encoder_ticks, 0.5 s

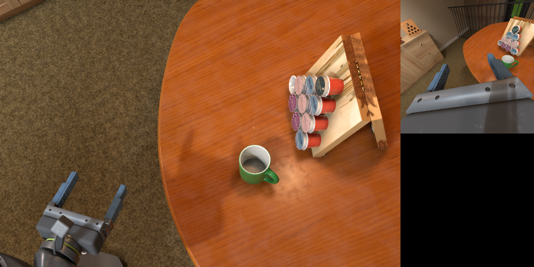R joints 84 2 122 80 74 56, 263 -306 377, 96 -4 -29, -3 -100 5, 91. Camera 93 -617 1219, 35 16 -92, 26 -96 -7
3006,2068,3439,2961,2888,2680,91

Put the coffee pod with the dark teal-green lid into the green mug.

2824,2163,3362,3062,2603,2767,66
